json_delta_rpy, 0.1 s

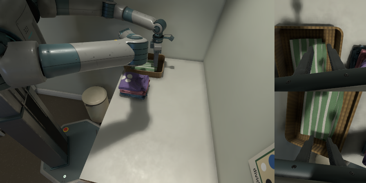R 577 240 84, 20 31 -93, -36 -86 -36, 39. L 725 171 83, -2 -2 -100, -31 -95 3, 40. Base. Camera 362 -661 772, 18 65 -74, 96 -27 -1

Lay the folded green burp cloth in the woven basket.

{"right": {"position": {"x": -0.3, "y": -0.8, "z": 9.9}, "rotation": {"roll": 0.2, "pitch": 0.0, "yaw": 0.2}, "grip": 0.33}, "left": {"position": {"x": -0.2, "y": -1.1, "z": 11.2}, "rotation": {"roll": 0.0, "pitch": 0.2, "yaw": 0.0}, "grip": 0.33}}
